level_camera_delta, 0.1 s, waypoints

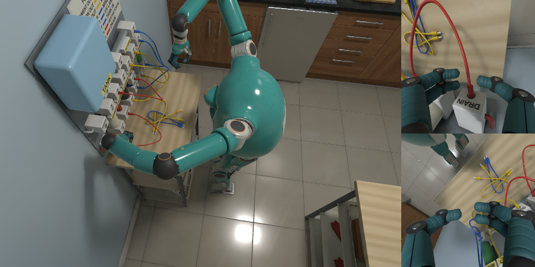R -97 946 917, -3 100 -4, -78 -5 -63, 20, tips 0 -19 130, 12 18 131, -12 18 131. L -363 1131 557, 1 92 39, -30 37 -88, 27, tips 0 23 130, 12 -22 130, -12 -21 131. Base. Camera 2109, 0 88 48, 100 0 0

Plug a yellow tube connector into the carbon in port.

R507521495500517499501t500500500i500500500m500500500 L510479493503496493499t500499500i500500500m500499500 B500500500
